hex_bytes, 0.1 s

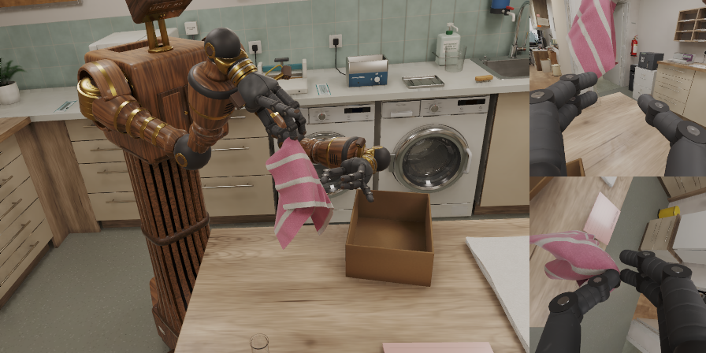R 20 346 830, 53 72 -45, 35 -67 -65, 0, tips 0 -7 143, 23 12 147, 0 10 146, -23 103 129. L 136 572 1019, -66 -11 -74, -75 4 66, 45, tips 0 32 145, 23 -31 147, 0 -31 147, -23 -103 129. Camera 827, -4 47 88, 100 9 0

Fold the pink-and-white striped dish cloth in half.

8008247937CD8067F3FFE8008008008008008008008008008008008008137F481180D82E7E4A38800800800800800800800800800800800800
